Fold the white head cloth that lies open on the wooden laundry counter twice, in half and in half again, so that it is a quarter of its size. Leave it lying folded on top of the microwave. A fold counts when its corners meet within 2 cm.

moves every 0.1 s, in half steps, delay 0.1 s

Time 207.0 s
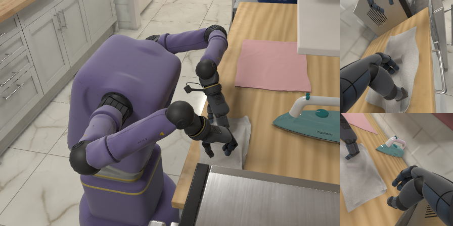C537 R519677433505600502597494522028t517518606i526562607m507562607e428666423 L523703495499600502455497589051t517493606i526426606m507426606e531662589

L499502502
L501502503
hold
L499504502
hold
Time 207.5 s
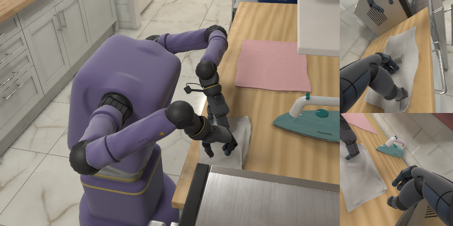C537 R519677433505600502597494522028t517518606i526562607m507562607e428666423 L523704495499600501455498589051t517493606i526427606m507427606e531662589

hold
Li500499501
Lm500499501
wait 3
L500504504498500499500i500498501
L500502504497500498500m500498500
L498502503i500498500
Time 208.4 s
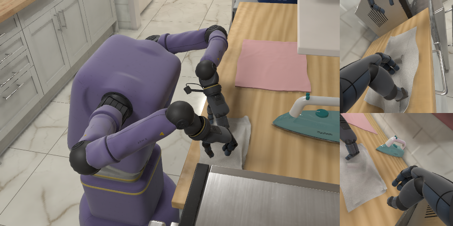C537 R519678433505600502597494522028t517518606i526562607m507562607e428666423 L523704495500600499455500589052t517494606i526426607m507426607e532662590

hold
L498504503
L499502502t500502500i500497500m500497500
Lt500503500
L498504499t500506500i500494500m500495500
L499504497
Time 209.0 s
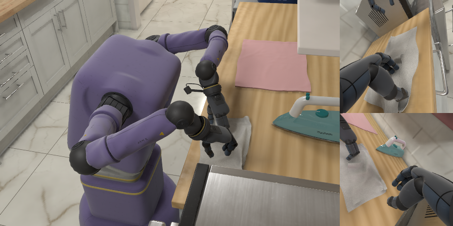C537 R519677433505600502597494522028t517518606i526562607m507562607e428666423 L523704495500600500455500589054t517494606i526424607m507424607e532662590

L499502497t500508500i500493500m500494500
L501502498
L501502498t501508499i500493500m500494500
L499504497
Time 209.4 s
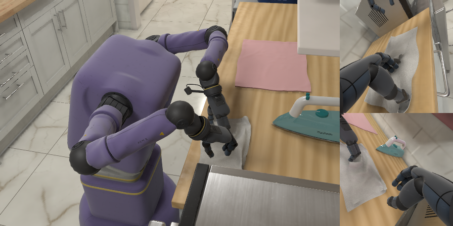C537 R519677433505600502597494522028t517518606i526562607m507562607e428666423 L524704494500600500455500589067t517501606i526418607m507418607e531663589

L499502497t500507498i500493499m500494499
L501502498
L500504500
Lt500502500i500498500m500500501
